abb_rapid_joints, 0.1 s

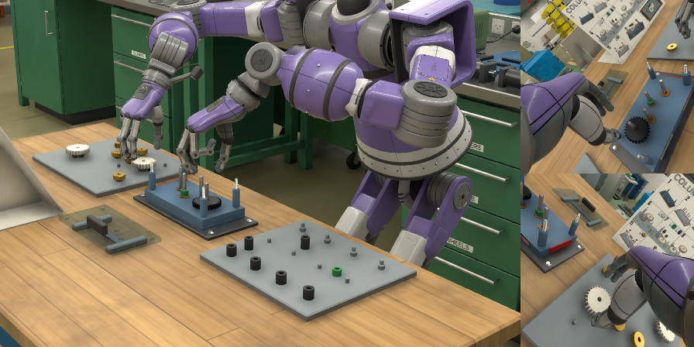R joints 100 74 -80 126 57 -58 44, 479 -234 63, 1 0 -100, 96 27 1, 67, tips 15 5 124, 24 87 125, 6 87 126, -10 41 66. L joints 105 44 -72 114 61 -71 38, 531 72 123, 3 -2 -100, -86 51 -4, 32, tips 15 -23 125, 24 -69 125, 6 -71 126, -10 -40 66. Torso joints 403. Base. Camera 1408 1310 662, -59 -73 -34, -78 63 1
T_ROB_R: MoveAbsJ [100.5,74.3,-79.9,126.2,56.6,-57.6,44.3], vmax, fine, tool0;
T_ROB_R: g_MoveTo 67.0;
T_ROB_R: Set_thumb [14.6,5.4,124.4];
T_ROB_R: Set_index [23.9,87.5,125.5];
T_ROB_R: Set_middle [6.0,87.2,125.5];
T_ROB_R: Set_ring [-10.1,40.6,65.5];
T_ROB_L: MoveAbsJ [104.9,44.5,-71.8,114.2,60.9,-70.5,38.5], vmax, fine, tool0;
T_ROB_L: g_MoveTo 31.7;
T_ROB_L: Set_thumb [15.0,-23.4,124.7];
T_ROB_L: Set_index [24.2,-69.5,125.4];
T_ROB_L: Set_middle [5.8,-70.6,125.8];
T_ROB_L: Set_ring [-9.9,-40.4,66.1];
Set_torso [403.1];
Set_base [0.0,0.0,0.0];

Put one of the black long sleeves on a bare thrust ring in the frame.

T_ROB_R: MoveAbsJ [100.3,74.2,-80.1,126.1,56.3,-57.6,44.4], vmax, fine, tool0;
T_ROB_R: g_MoveTo 67.5;
T_ROB_R: Set_thumb [14.7,5.3,124.4];
T_ROB_R: Set_index [23.9,87.7,125.5];
T_ROB_R: Set_middle [6.0,86.6,125.6];
T_ROB_R: Set_ring [-10.1,40.6,65.6];
T_ROB_L: MoveAbsJ [103.9,52.8,-70.4,110.4,73.4,-63.0,17.4], vmax, fine, tool0;
T_ROB_L: Set_thumb [15.2,-23.3,124.7];
T_ROB_L: Set_middle [5.8,-71.0,125.8];
T_ROB_L: Set_ring [-9.9,-40.4,66.2];
Set_torso [404.5];
Set_base [-0.1,0.0,0.0];
